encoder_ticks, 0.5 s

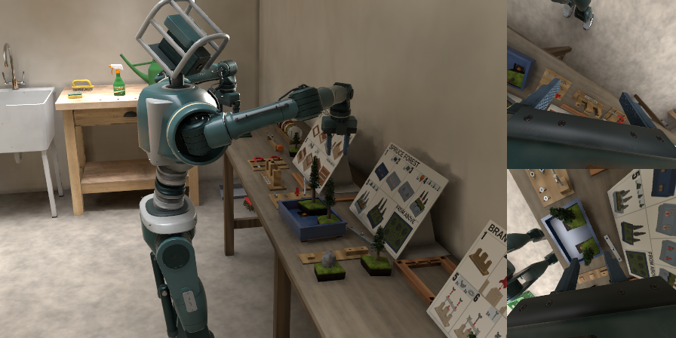R joints 108 17 -109 70 -66 79 -29, 553 -65 291, 2 10 -99, 98 -22 0, 45. L joints 111 90 -89 138 -73 105 -113, 269 329 314, 0 0 -100, -29 96 0, 110. Torso joints 508. Base. Camera -241 -1736 877, 27 90 -34, 96 -28 0
3282,2237,808,2841,1302,2946,1722,45,3311,3069,1039,3618,1215,3238,766,110,508,0,0,2048

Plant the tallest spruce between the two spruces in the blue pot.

3241,2314,801,2752,1252,3010,1369,45,3311,3068,1039,3617,1216,3239,766,110,508,0,0,2048
